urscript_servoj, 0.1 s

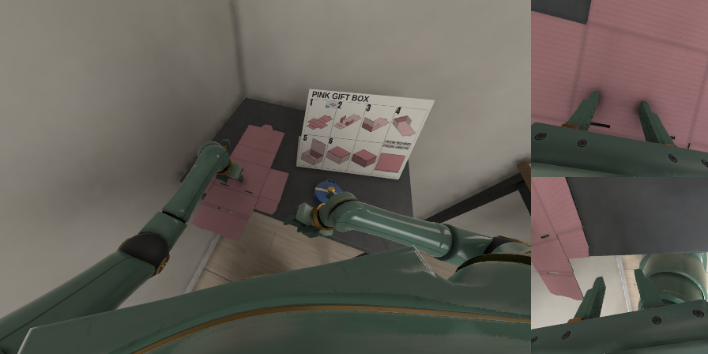R joints 8 50 -49 129 54 -73 110, 284 -142 891, 23 40 -89, -44 -77 -47, 45. L joints 35 -1 -35 69 44 -92 30, 531 40 868, 27 -16 -95, -50 -86 0, 60. Torso joints 435. Base. Camera 107 -13 1461, 56 -11 -82, -19 -98 0
servoj([0.1330, 0.8700, -0.8596, 2.2565, 0.9499, -1.2786, 1.9168]) # right
rq_move(151) # right
servoj([0.6148, -0.0112, -0.6092, 1.1965, 0.7666, -1.6100, 0.5229]) # left
rq_move(117) # left
set_torso([0.435])
set_base([0.000, 0.000, 0.0000])

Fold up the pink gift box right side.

servoj([0.1346, 0.8706, -0.8589, 2.2569, 0.9526, -1.2794, 1.9168]) # right
servoj([0.5881, -0.0113, -0.6203, 1.2186, 0.7524, -1.6204, 0.5419]) # left
rq_move(116) # left
set_base([0.000, 0.000, -0.0001])
